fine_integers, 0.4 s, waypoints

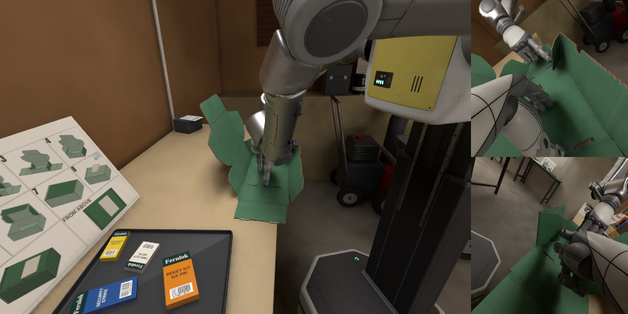R 335 -322 856, 3 15 -99, 18 97 16, 0, tips 31 105 101, 33 156 104, 6 37 82, -11 34 77. L 431 -121 868, 1 -1 -100, 28 96 -1, 68, tips 12 -9 134, 25 -92 135, 7 -93 135, -11 -93 132. Camera 636 527 1263, -14 -89 -43, -98 17 -4
33524,-32237,85593,2814,31065,2451,0,3055,10505,10059,3261,15588,10369,560,3713,8232,-1066,3380,7666,43130,-12138,86807,4508,31023,-96,6759,1180,-909,13379,2483,-9250,13498,657,-9325,13496,-1107,-9349,13162

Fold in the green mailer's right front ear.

31396,-36313,85725,4138,30857,2365,0,3077,10505,10069,2716,15406,10613,560,3719,8232,-1083,3411,7743,43179,-12029,85887,4491,31072,28,7266,1176,-797,13397,2485,-9235,13498,640,-10056,13747,-1109,-9375,13161
